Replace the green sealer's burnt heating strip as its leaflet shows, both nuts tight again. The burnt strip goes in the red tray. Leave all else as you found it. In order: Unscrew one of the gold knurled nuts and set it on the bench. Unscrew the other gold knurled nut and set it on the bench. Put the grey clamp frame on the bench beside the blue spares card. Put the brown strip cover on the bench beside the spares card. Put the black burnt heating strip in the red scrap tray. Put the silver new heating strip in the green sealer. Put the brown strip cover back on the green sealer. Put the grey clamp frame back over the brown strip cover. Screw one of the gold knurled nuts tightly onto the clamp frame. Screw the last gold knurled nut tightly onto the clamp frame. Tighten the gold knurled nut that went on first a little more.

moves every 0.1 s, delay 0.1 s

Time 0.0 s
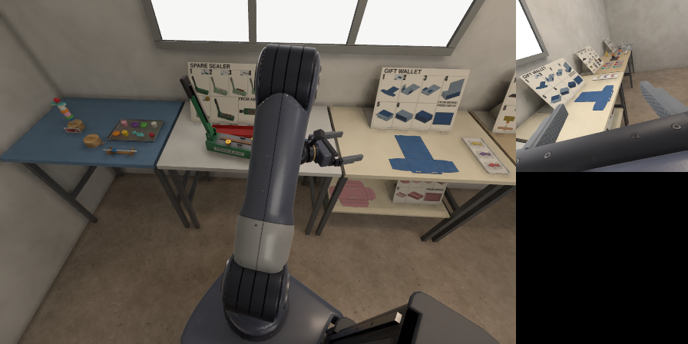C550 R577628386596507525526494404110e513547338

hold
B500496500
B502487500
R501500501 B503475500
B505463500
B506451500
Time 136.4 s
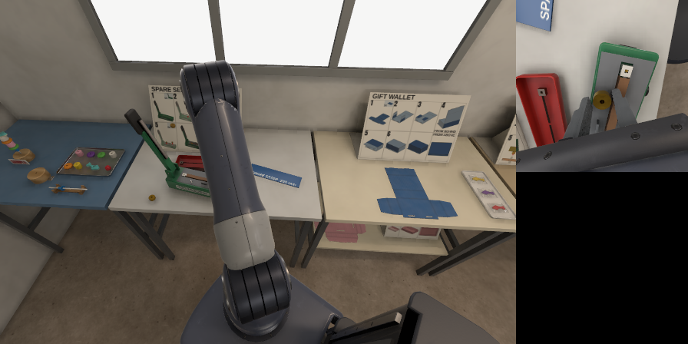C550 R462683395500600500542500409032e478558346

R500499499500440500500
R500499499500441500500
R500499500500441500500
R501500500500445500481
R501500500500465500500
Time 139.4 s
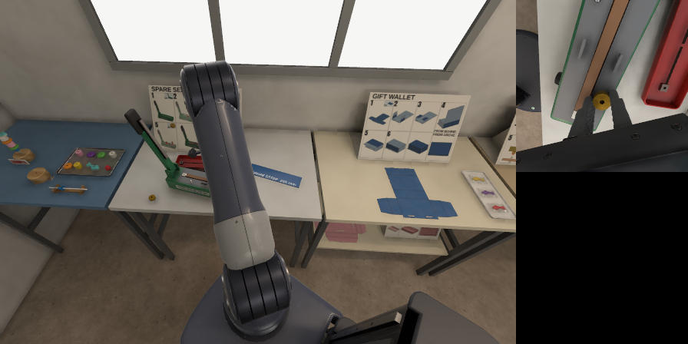C550 R461683395500600500480500598024e478558346

R501498500500560500500
R501498500500560500500
R500498499500559500500
R500498499500555500500
R500498499500535500500
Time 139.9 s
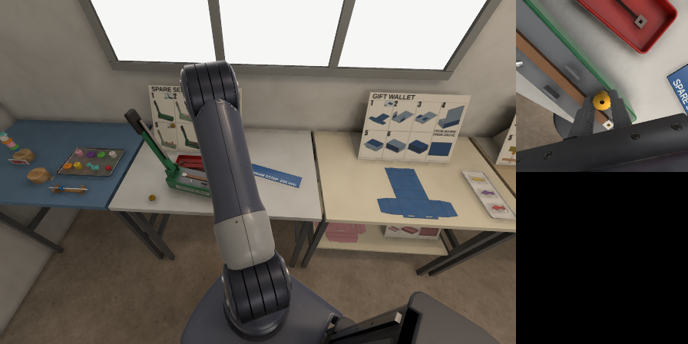C550 R462683395500600500578500562024e478558346

R500498499500512500514
R500498499500502500508
hold
R501500499
hold
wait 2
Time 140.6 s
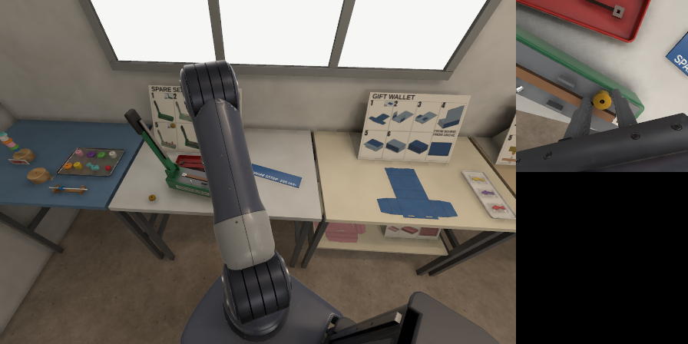C550 R461683395500600500584500554032e478558346

R500499499500475500500
R500499499500450500500
R500499500500441500500
R501500500500441500500
R501500499500441500500
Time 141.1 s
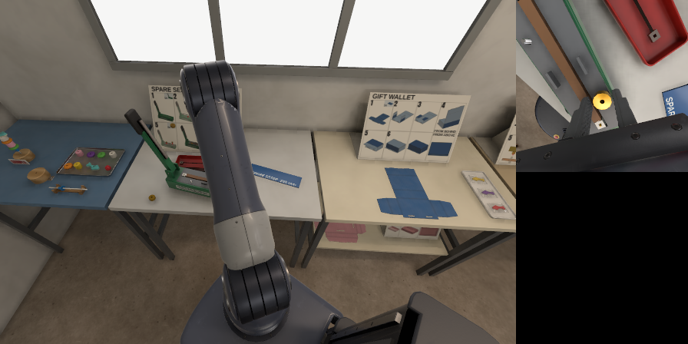C550 R461683395500600500519500598032e478558346

R500499499500442500500
R500499500500442500500
R500499500500441500500
R501500499500441500500
R501500499500441500500
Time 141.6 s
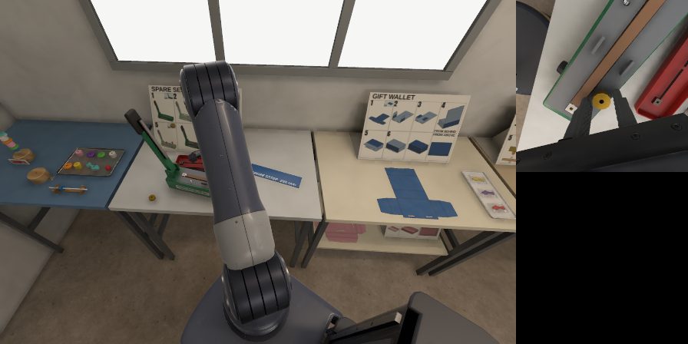C550 R461683395500600500422500562032e478558346

R500499499500440500500
R500499500500440500500
R500499500500441500500
R501500499500441500500
R501500499500441500500
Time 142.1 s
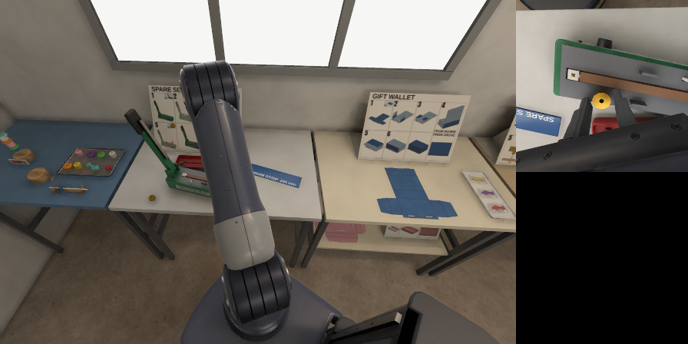C550 R461683395500600500410500456032e478558346

R500499499500441500500
R500499500500440500500
R500499500500442500500
R501500499500441500500
R501500499500441500500
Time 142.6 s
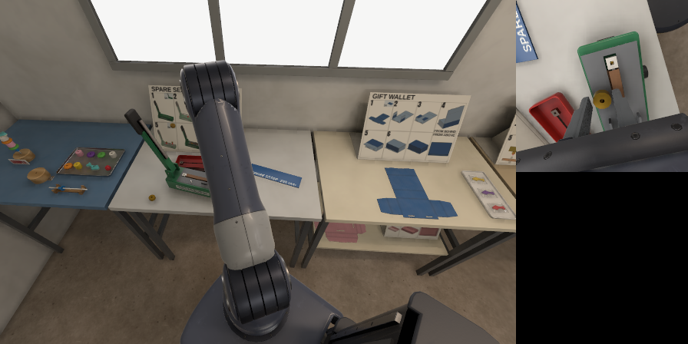C550 R461683395500600500499500400032e478558346

R500499499500441500500
R500499500500440500500
R500499500501441500500
R501500499501442500500
R500499499500440500500
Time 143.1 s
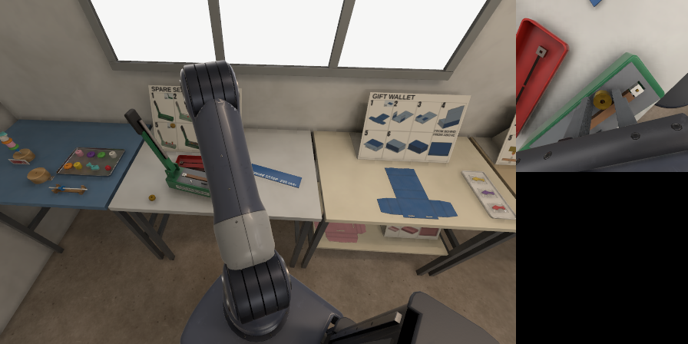C550 R462683395500600500589500454032e478558346

R500499499500444500481
R500499500500465500500
R501499500500487500500
hold
R500500500500505500500
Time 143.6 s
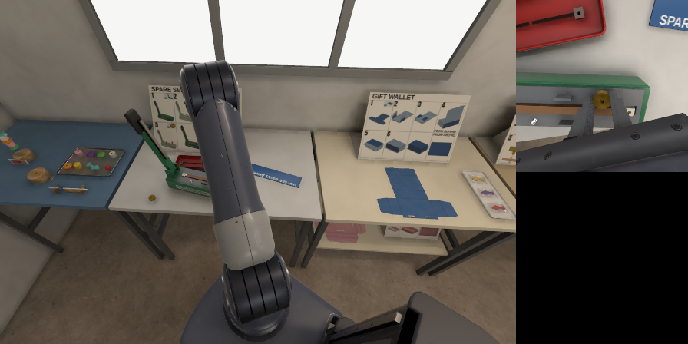C550 R462683395500600500600500507024e478558346

R500500500501525500500
R500500500501547500500
R500500500500557500500
R500499500500558500500
R500499500500558500500
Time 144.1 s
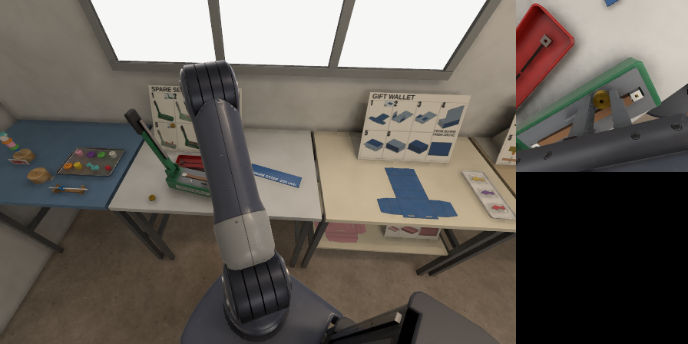C550 R461683395500600500573500432024e478558346

R500499500500558500500
R500499500500560500500
R500499500500560500500
R500499500500560500500
R500499500500560500500
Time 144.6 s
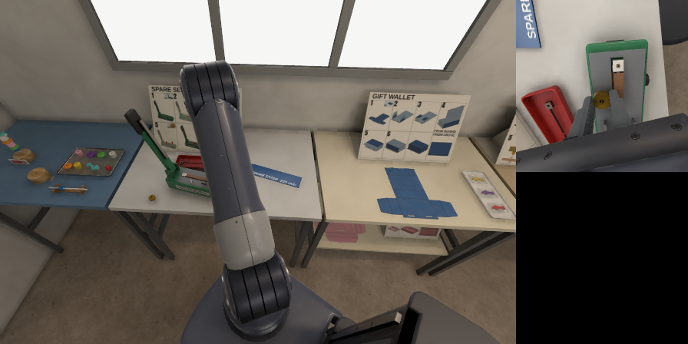C550 R461683395500600500484500401024e478558346

R500499499500559500500
R500499499500559500500
R500499499500559500500
R500499499500559500500
R500499499500559500500
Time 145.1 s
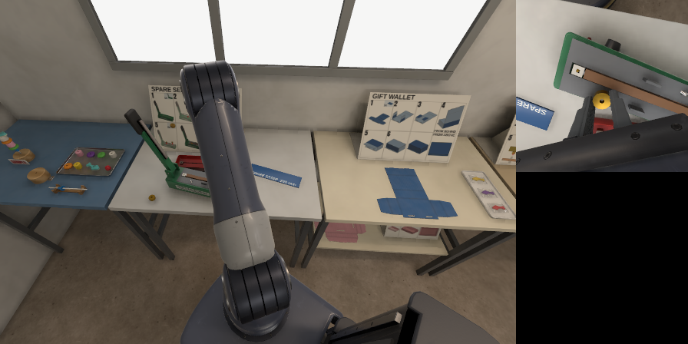C550 R461683395500600500404500471024e478558346

R500499499500560500500
R500499499500560500500
R500499499500560500500
R500499499500559500500
R500499499500560500500
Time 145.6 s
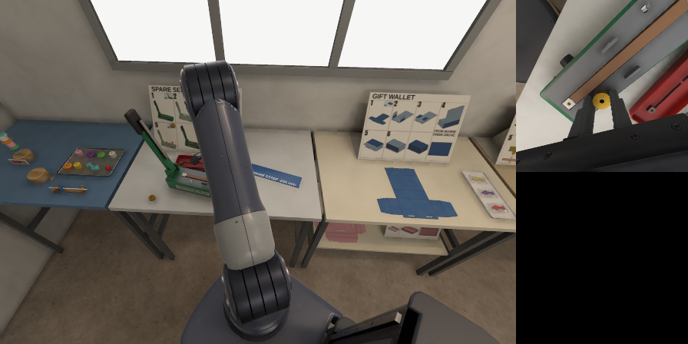C550 R462683395500600500431500573024e478558346

R500499500500560500500
R500499500500559500500
R500499500500559500500
R500499500500558500500
R500499500500560500500
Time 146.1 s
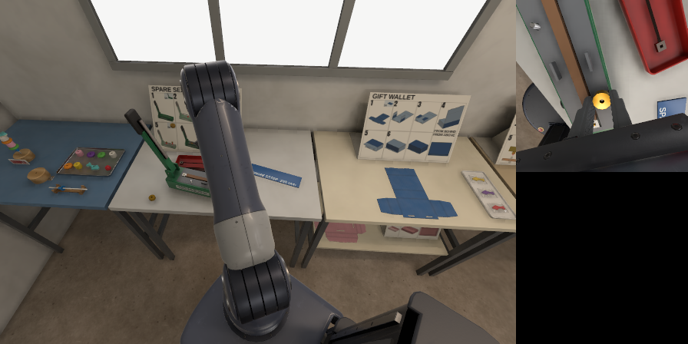C550 R462683395500600500545500590024e478558346

R500499500500556500500
R500499500500535500500
R500499500500513500514
R500499500500502500508
R500499499
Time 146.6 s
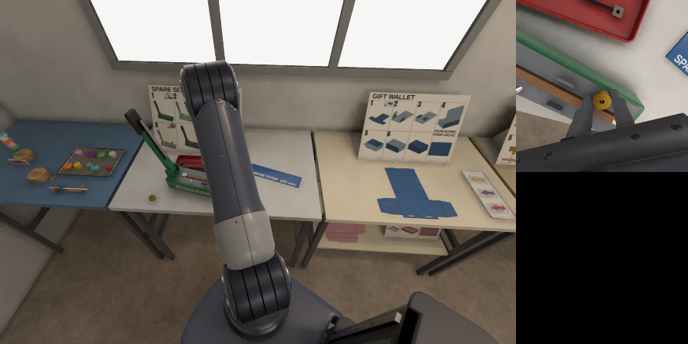C550 R461683395500600500585500553038e478558346

hold
hold
hold
R501499499500500500504
hold
hold
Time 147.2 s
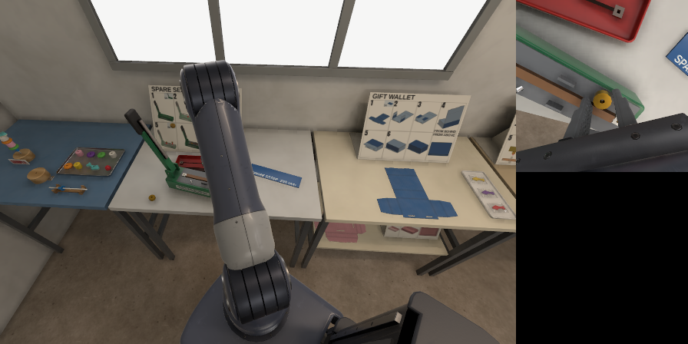C550 R462682395500600500584500554032e478558346

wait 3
R500500500500475500500
R500500500500451500500
R500499499500443500500
R500499499500440500500
R500499499500441500500
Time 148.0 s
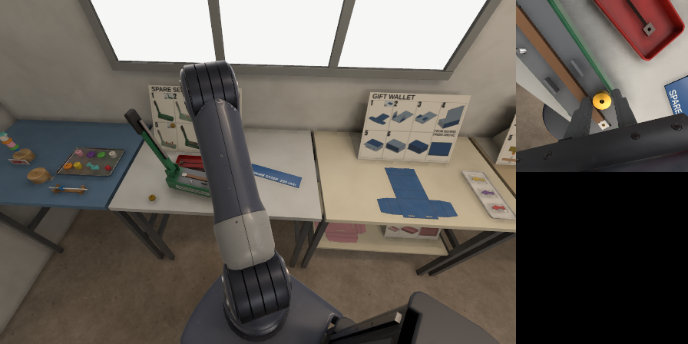C550 R461682395500600500530500595032e478558346

R501500500500442500500
R501500500500440500500
R500499500500440500500
R500499499500440500500
R500499499500440500500
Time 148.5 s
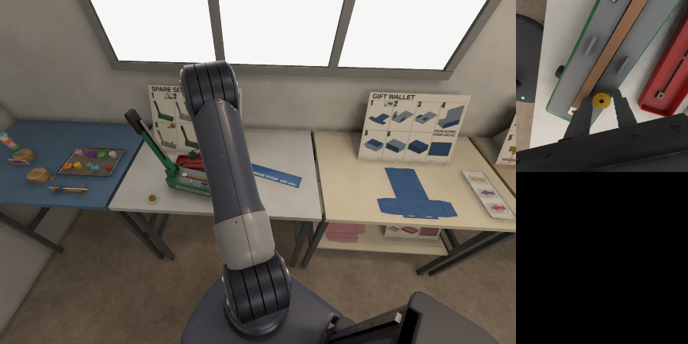C550 R461683395500600500428500569032e478558346

R501500499500442500500
R501500499500440500500
R501499499500441500500
R500499500500441500500
R500499500500441500500
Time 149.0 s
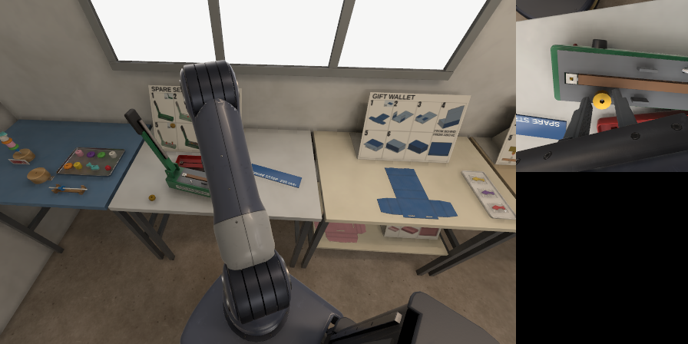C550 R462683395500600500403500478032e478558346

R500500499500441500500
R500500499500441500500
R501499499500441499500
R501499500500441499500
R500499500500440500500
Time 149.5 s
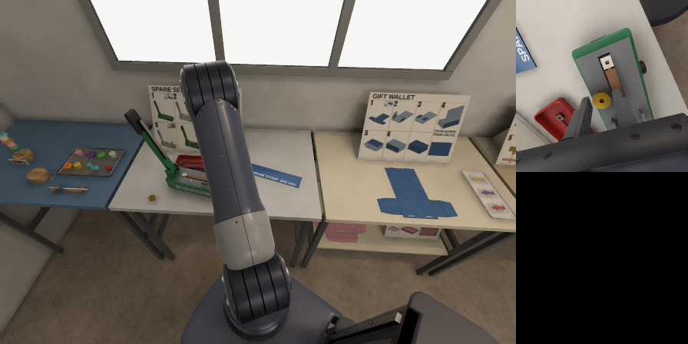C550 R462683395500600500488500401032e478558346

R500500499500441500500
R500499499500442500500
R500499499500440500500
R501499500500441500500
R501500500500441500500
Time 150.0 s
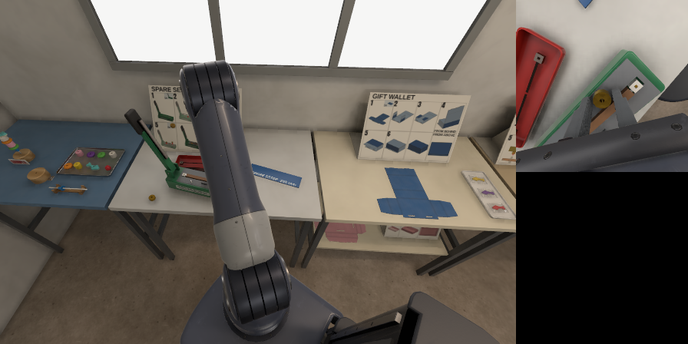C550 R461683395500600500584500446032e478558346

R500500500500445500481
R500500499500465500500
R500499499
hold
R500499499500504501500
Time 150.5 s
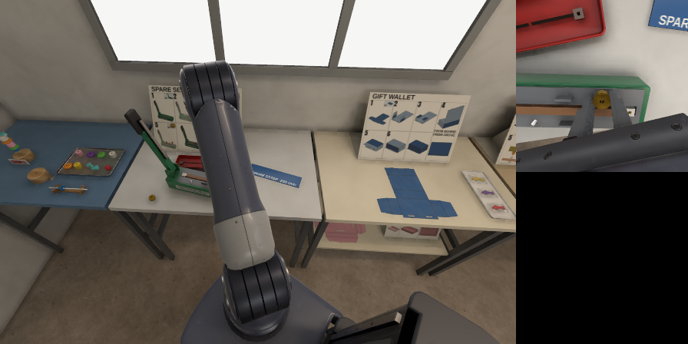C550 R462683395500600500600500506024e478558346

R500499499500524501500
R500499499500547500500
R500499499500558500500
R500499499500560500500
R500499499500559500500
